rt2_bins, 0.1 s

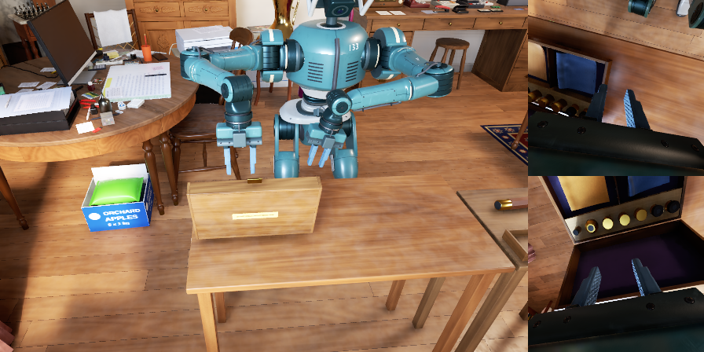R 560 -338 985, 17 0 -99, 0 100 0, 51. L 395 -97 885, 1 -23 -97, 0 97 -23, 28. Base. Camera 1341 -342 1529, -81 7 -59, 8 100 0

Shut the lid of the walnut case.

0 138 134 139 128 124 128 128 124 143 132 138 128 128 180 128 128 128
